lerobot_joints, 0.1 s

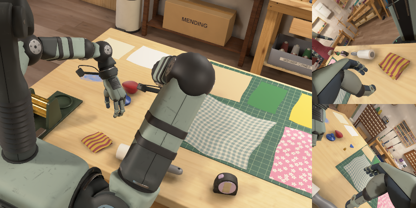R joints 150 11 28 109 30 -6 -2, 545 -138 208, 0 0 -100, 100 0 0, 81, tips 13 -10 103, 18 89 104, 3 90 105, -11 90 102. L joints 109 9 27 54 -10 -70 -100, 574 92 99, 2 5 -100, 41 91 5, 39, tips 13 -14 104, 20 -65 105, 5 -66 105, -8 -34 56. Torso joints 765. Camera -358 -437 967, 73 29 -61, 43 -90 9
{"right_j1.pos": 149.9, "right_j2.pos": 11.5, "right_j3.pos": 27.5, "right_j4.pos": 109.2, "right_j5.pos": 29.8, "right_j6.pos": -5.8, "right_j7.pos": -2.3, "right_grip.pos": 100, "right_thumb_x.pos": 12.5, "right_thumb_y.pos": -10.3, "right_thumb_z.pos": 103.3, "right_index_x.pos": 17.8, "right_index_y.pos": 89.0, "right_index_z.pos": 104.3, "right_middle_x.pos": 3.3, "right_middle_y.pos": 89.6, "right_middle_z.pos": 105.3, "right_ring_x.pos": -10.6, "right_ring_y.pos": 89.9, "right_ring_z.pos": 102.2, "left_j1.pos": 109.3, "left_j2.pos": 8.8, "left_j3.pos": 26.9, "left_j4.pos": 53.5, "left_j5.pos": -10.5, "left_j6.pos": -70.4, "left_j7.pos": -100.4, "left_grip.pos": 48, "left_thumb_x.pos": 12.6, "left_thumb_y.pos": -14.3, "left_thumb_z.pos": 104.4, "left_index_x.pos": 19.5, "left_index_y.pos": -65.3, "left_index_z.pos": 105.4, "left_middle_x.pos": 5.4, "left_middle_y.pos": -65.6, "left_middle_z.pos": 105.0, "left_ring_x.pos": -8.4, "left_ring_y.pos": -34.2, "left_ring_z.pos": 55.7, "t1.pos": 765.5}

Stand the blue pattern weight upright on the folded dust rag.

{"right_j1.pos": 149.9, "right_j2.pos": 11.4, "right_j3.pos": 27.5, "right_j4.pos": 109.2, "right_j5.pos": 29.9, "right_j6.pos": -5.8, "right_j7.pos": -2.3, "right_grip.pos": 100, "right_thumb_x.pos": 12.5, "right_thumb_y.pos": -10.3, "right_thumb_z.pos": 103.3, "right_index_x.pos": 17.8, "right_index_y.pos": 89.0, "right_index_z.pos": 104.3, "right_middle_x.pos": 3.3, "right_middle_y.pos": 89.6, "right_middle_z.pos": 105.3, "right_ring_x.pos": -10.6, "right_ring_y.pos": 89.9, "right_ring_z.pos": 102.2, "left_j1.pos": 110.0, "left_j2.pos": 11.0, "left_j3.pos": 28.5, "left_j4.pos": 55.1, "left_j5.pos": -7.9, "left_j6.pos": -65.6, "left_j7.pos": -95.5, "left_grip.pos": 40, "left_thumb_x.pos": 12.6, "left_thumb_y.pos": -16.7, "left_thumb_z.pos": 103.9, "left_index_x.pos": 19.5, "left_index_y.pos": -63.0, "left_index_z.pos": 104.9, "left_middle_x.pos": 5.4, "left_middle_y.pos": -63.8, "left_middle_z.pos": 105.0, "left_ring_x.pos": -8.3, "left_ring_y.pos": -34.0, "left_ring_z.pos": 56.0, "t1.pos": 765.5}
